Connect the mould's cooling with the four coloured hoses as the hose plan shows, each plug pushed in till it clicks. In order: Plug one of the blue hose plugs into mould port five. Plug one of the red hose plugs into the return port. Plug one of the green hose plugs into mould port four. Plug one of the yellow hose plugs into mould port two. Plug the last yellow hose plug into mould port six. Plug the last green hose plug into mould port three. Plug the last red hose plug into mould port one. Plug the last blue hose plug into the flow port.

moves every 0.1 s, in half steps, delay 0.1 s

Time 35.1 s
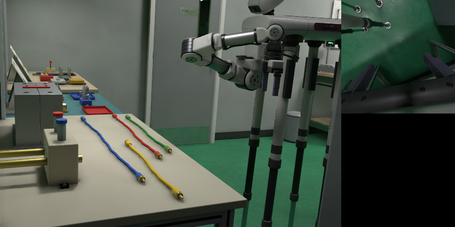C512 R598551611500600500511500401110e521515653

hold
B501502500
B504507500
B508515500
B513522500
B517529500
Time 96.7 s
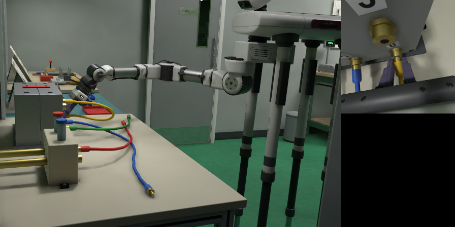C512 R386592634445580476460500592018e495544697

R496498499
R506498503
R508498503
hold
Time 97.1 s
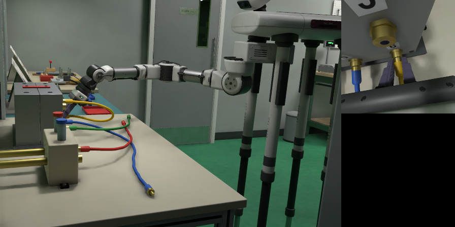C512 R386592634443579476461499592018e495544698

hold
R502498500500500500500
hold
hold
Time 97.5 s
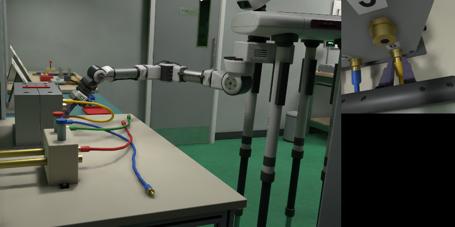C512 R386592634443578476461499592018e495544698

hold
R500498500
hold
hold
hold
R500500500500500500516
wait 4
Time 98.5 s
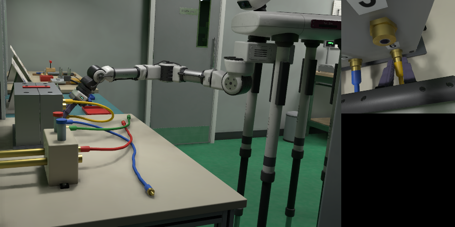C512 R386592634443578476461499592026e495544698

hold
hold
R511490506
R529472512500502498500
R541456522498514498500
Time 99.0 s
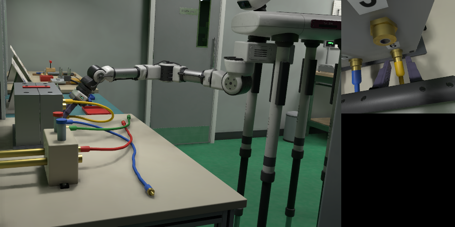C512 R387591634443578476461499592034e496544699

R546450529500530500500
R554458546500546500500
R567472568500558498500
R577486587500566498500
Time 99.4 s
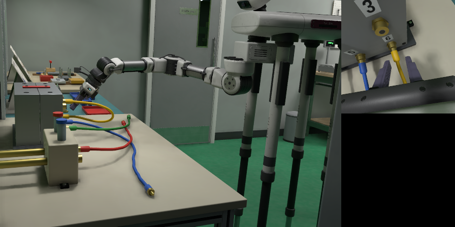C512 R395583639440578484474500597034e502535706

R580494596502568500500
R581500598502570500500
R585502599500570498500
R585502599500570498500
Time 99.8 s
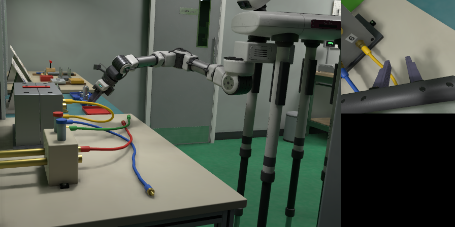C512 R413580659440578516526500597034e511527714

R587502599500568498500
R587502597500568498500
R589502597500570498500
R585512588500570498500
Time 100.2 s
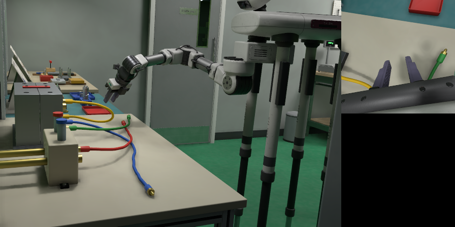C512 R431580679454579541568501573034e519524720

R578526579502570498500
R562546561502564498500
R543560540500554498500e487510494
R525562522500540498500e480504487
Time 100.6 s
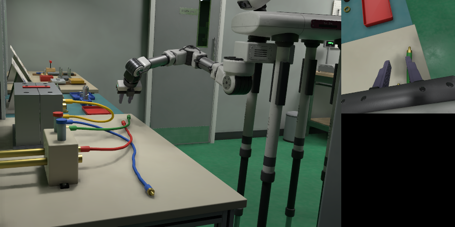C512 R445583694476579557592501538034e523525723

R514548512500524498500e483506490
R509532505500512498500
R503514505
hold
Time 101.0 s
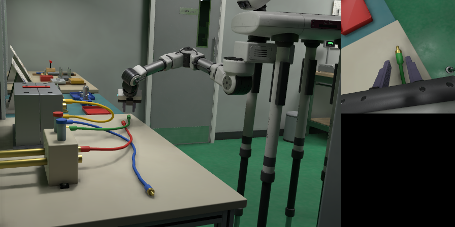C512 R450595699492579561599500514034e520526722

R500500500
hold
R500506502
R499518508
R498530514
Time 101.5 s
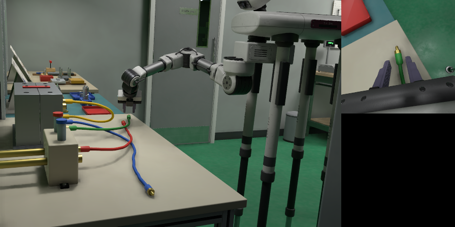C512 R450596699492579561599500513034e520527722

R498540518
R498540516
R500532514
R499518508
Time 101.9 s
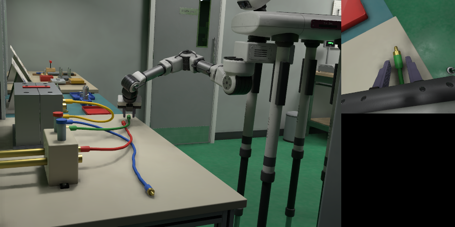C512 R450602702492579561599500513034e520531723

R499508504
hold
R500506502498500500466
hold
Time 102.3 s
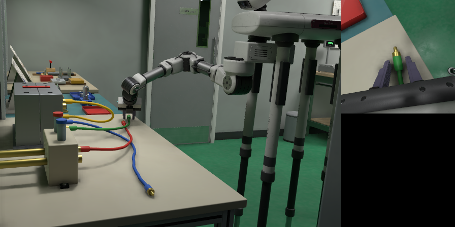C512 R450605703492578561599500513034e520532723

hold
hold
hold
hold
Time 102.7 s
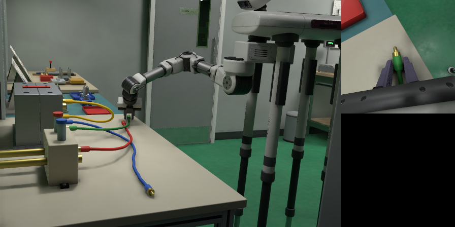C512 R450605703491579561599500514019e521532723

hold
hold
R495488495500498500500
R488470488500492500500
R481448479500476500500
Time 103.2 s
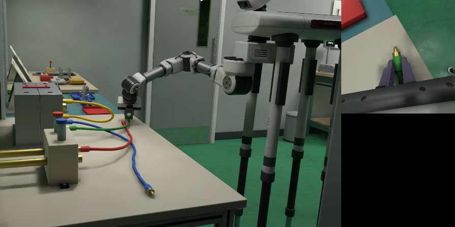C512 R449604702491579561599500515018e521531723

R478432473500462500500
R472418466500452500500
R469410461500446500500
R465410459500442500500
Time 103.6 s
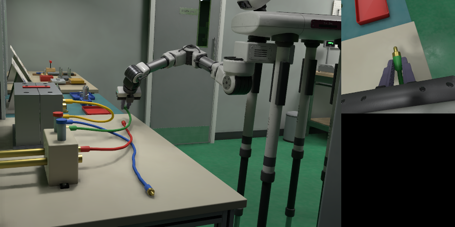C512 R444589696475579556591500541018e524523723

R462414452500440500500e527482510
R457432444500440500500e511514512
R451452433500442502500
R444476422500442502500
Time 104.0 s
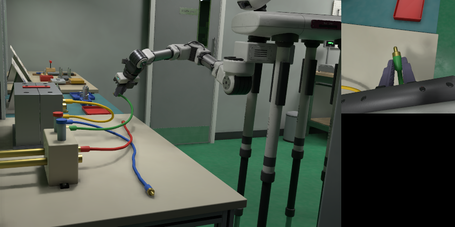C512 R436573686454579540566500575018e528519724

R440490411500440500500
R436498406500440500500
R437500404498442500500
R437500404498442500500
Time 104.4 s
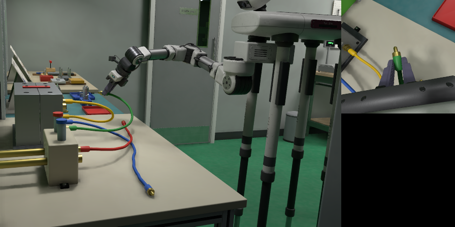C512 R423571667441579518529499596018e522522722

R437500404498440502500
R436502408498440502500
R435502416498442500500
R432500434500448500500
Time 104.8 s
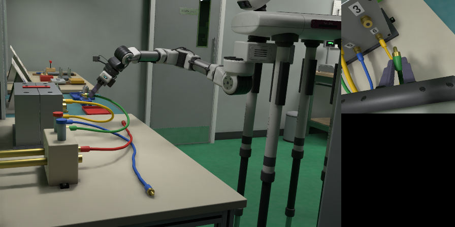C512 R410571648439579492487500599018e513527716

R434500450500456502500
R444502468498472502500
R457504478498486500500
R475502488
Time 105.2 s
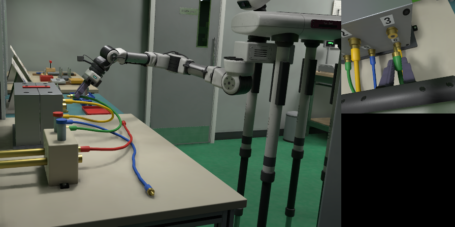C512 R398571639443579476461500592018e504533708

hold
hold
hold
R500500500
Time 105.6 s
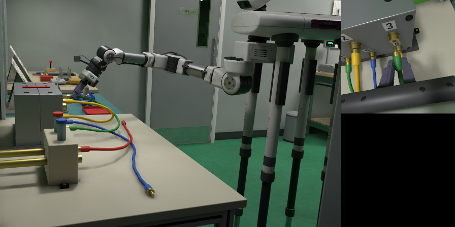C512 R396571638443579475461500592018e502534706

hold
R494500499
R486502496
R481504493
R477502491
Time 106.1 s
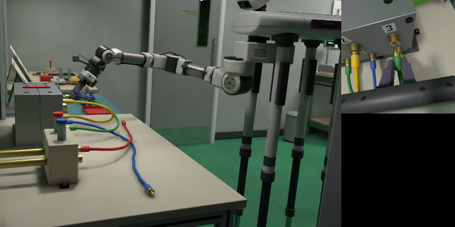C512 R394571637443579476461500592018e501534704

R477500489
R477500491
R477500491
R475500488
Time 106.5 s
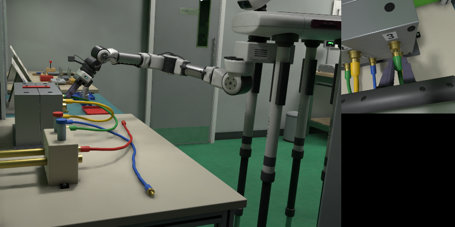C512 R390571636444579476460500592018e498535700

R475500488
hold
R488500496
R500500502
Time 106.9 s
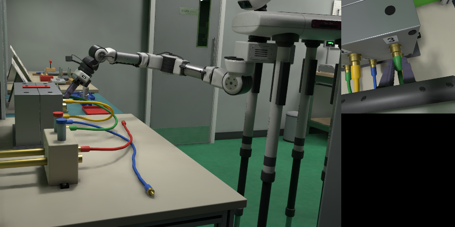C512 R389571635445580476461500592018e496535698

R506500503
R506500503
hold
hold
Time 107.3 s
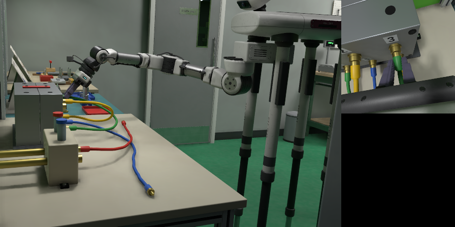C512 R389571635443578476461500592018e497535700

R502498500500500500500
hold
hold
hold
R500500500
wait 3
R500500500500500500517
hold
hold
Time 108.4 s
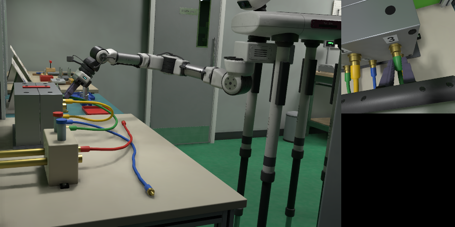C512 R389571635443578476461500592018e497535700

hold
hold
hold
R504496503
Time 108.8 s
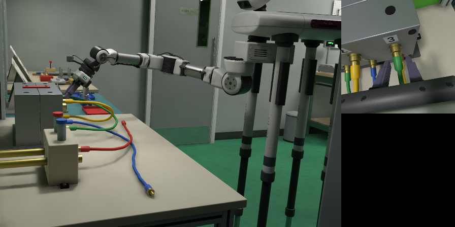C512 R389571635443578476461500592035e497535700

R517484508
R530468514500504498500
R541456522500520498500
R549452527500536500500
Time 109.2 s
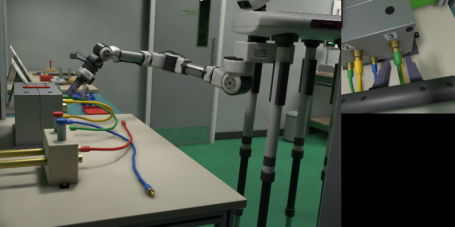C512 R393567637443579477463500593035e499533702

R565462537502550500500
R582476548502560500500
R596490554500564500500
R601500556500566498500e543460526
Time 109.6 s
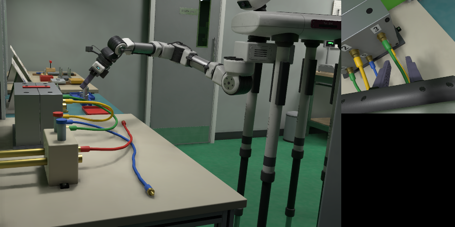C512 R408560645438578500499500600035e507521708

R603504557500566498500e527490522
R599508554500566498500e520496517
R590522549500566498500e511490506
R581540542502566498500e499492496
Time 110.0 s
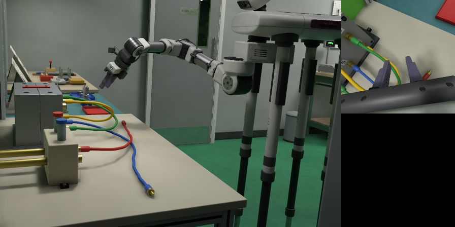C512 R428561657444579527544501590035e515516713

R566564535502566498500
R553582528500566498500e471510478
R544596520500564498500e462520470
R538596517500562498500
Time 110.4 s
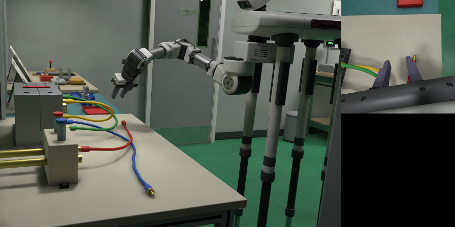C512 R441575664463579549580501560035e512517711

R532588515500554498500e463534475
R525572512500544500500e473520478
R519554507500528500500e482504481
R514540504500516500500e490494484
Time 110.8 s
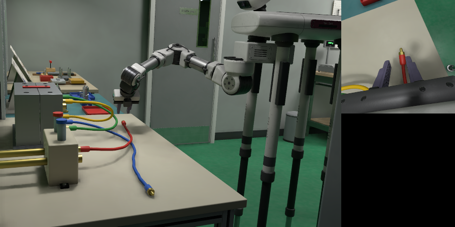C512 R448591666482579559596500528035e505522706

R508520503e497490492
R502506500
hold
hold
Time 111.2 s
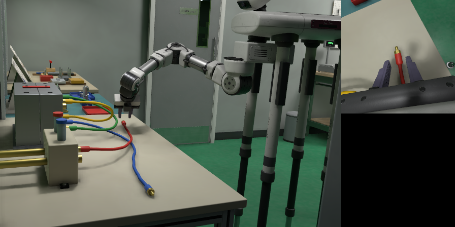C512 R449595667485578560597500524035e504521704

R497510504
R497524510
R496536516
R496542518
R496538514
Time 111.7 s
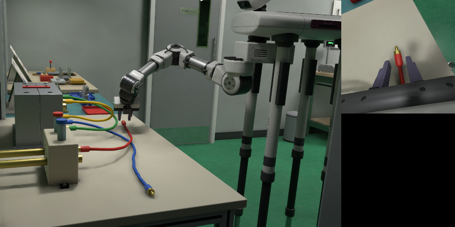C512 R448600669485579560597500524035e504523705

R497528510
R499514506
hold
R500506502500500500466
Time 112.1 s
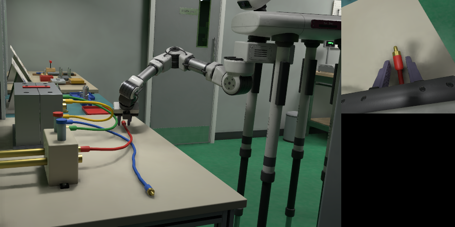C512 R448605671485578560597500524034e503526706

hold
hold
hold
hold
hold
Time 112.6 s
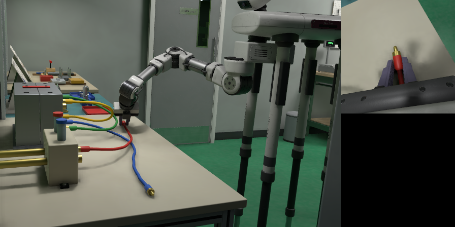C512 R448605671485578560597500524018e503526706

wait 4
R497486494498496500500
R494464485498488500500
R489434474500474500500
R487414466500462500500
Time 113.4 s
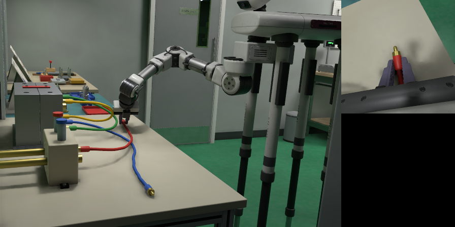C512 R447603670484579559597500526018e504524706

R484396455500452500500
R483388449500444500500e531456512
R480386443500440500500e528476518
R479394436500440500500e516498516
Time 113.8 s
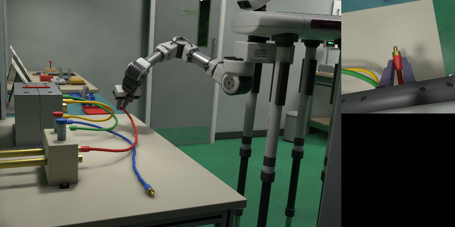C512 R444582660465579550582500557018e509513707

R473418418500438500500e496514501
R468446397500438500500e478516485
R462476380500438500500
R464492370500440500500
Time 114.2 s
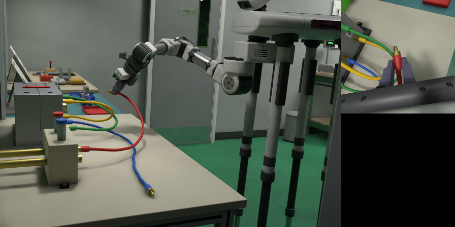C512 R439564644447579530550500587018e509514707

R464500366500440500500
R464502366498440502500
R465504374498442502500
R467508386498448500500
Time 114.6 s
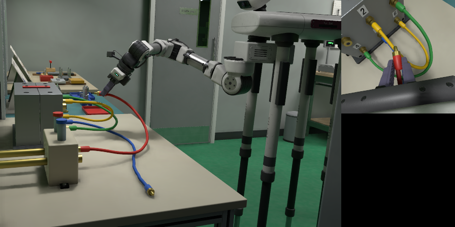C512 R431563616439579506509499600018e500517697

R472514413500456500500
R476522442498466500500
R484520471498480500500
R488518488498488500500
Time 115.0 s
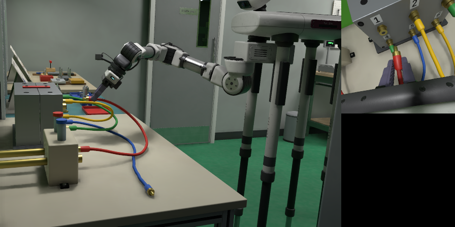C512 R425565598440579486477499597018e494523690

R482520487500484500500
R470526484500480500500
R460518480500482500500
R458508480500488500500
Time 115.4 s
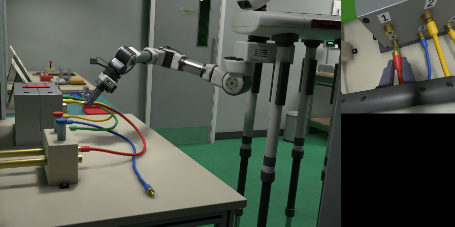C512 R421570595442579479465500594018e493527689

R474500486
hold
hold
hold
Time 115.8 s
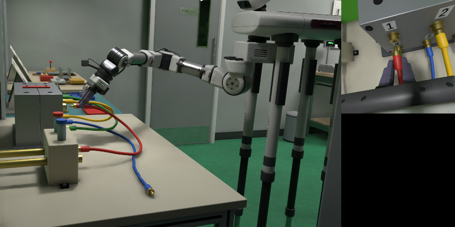C512 R415571592444579476460500592018e491529686

hold
R492500499
R484500496
R481500493
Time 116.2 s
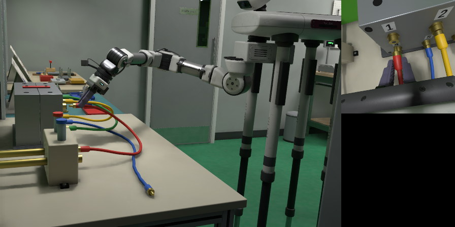C512 R414571592444579476461500592018e491529685

R479500491
R479500489
R477500491
R475500490
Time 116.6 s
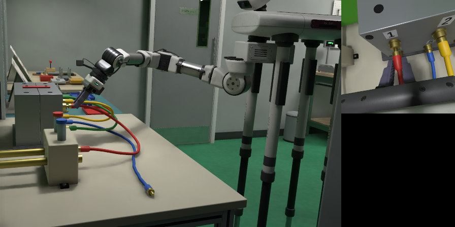C512 R411571590444579476460500592018e489530682

R475500490
R477500493
R484500496
R496498499497500506500
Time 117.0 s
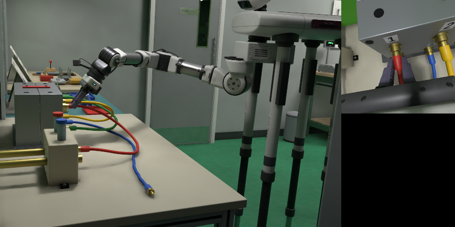C512 R409571589445580477461500592018e488530680

R503498505
R505498505
hold
R506496503
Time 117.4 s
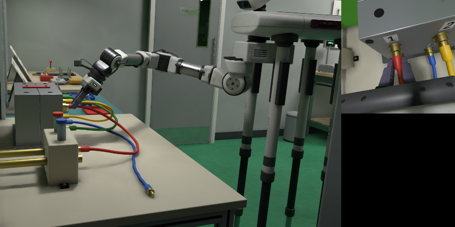C512 R409571589443579475460500592018e489530681

hold
R502498500500500500500
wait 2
R502498502
R500500500
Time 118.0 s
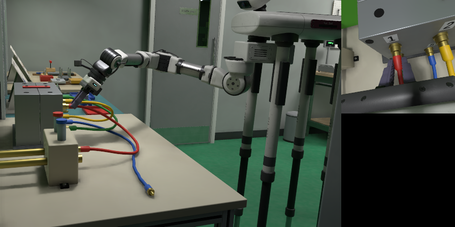C512 R409571589443579475460500592018e489530681

hold
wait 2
R500500500500500500516
hold
hold
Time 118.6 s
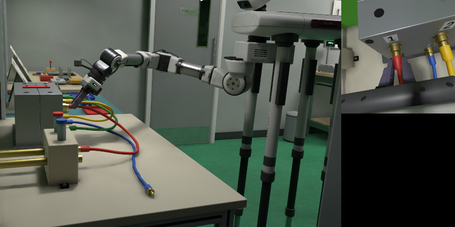C512 R409571589443579475460500592018e489530681

hold
hold
R511488506
R527472512
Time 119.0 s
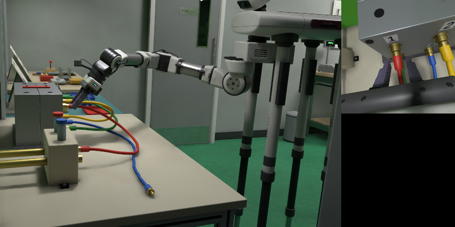C512 R409571589443579475460500592034e488530681

R545454508500492500500
R563444497500478498500
R572454464500466498500
R576474422500462500500
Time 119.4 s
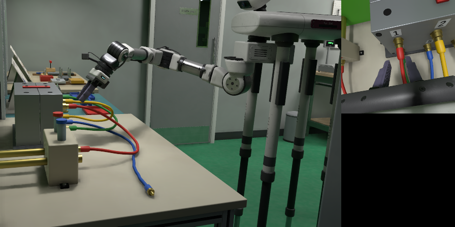C512 R417563590445579472454500589034e492526686

R576492391500460500500
R575500383500462500500
R573500385500462500500
R573498385500462500500
